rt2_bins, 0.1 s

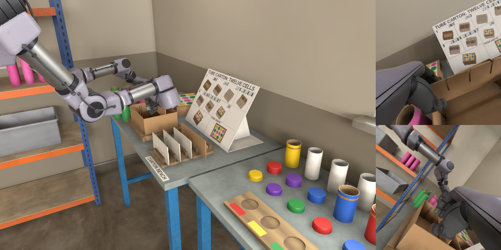R 568 32 934, 13 57 -81, 19 79 58, 21, tips 15 29 124, 22 65 125, 5 65 125, -11 40 66, -27 37 60. L 684 215 911, 10 -25 -96, -97 17 -14, 22, tips 15 -28 124, 22 -66 125, 5 -65 125, -11 -40 66, -27 -38 60. Base. Camera -69 -1011 1374, 58 71 -40, 76 -64 -4

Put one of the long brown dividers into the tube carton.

0 128 128 128 128 128 128 200 128 128 128 128 128 128 128 128 128 128 128 128 128 128 128 128 126 135 134 129 127 196 128 128 128 128 128 128 128 128 128 128 128 128 128 128 128 128 128 128
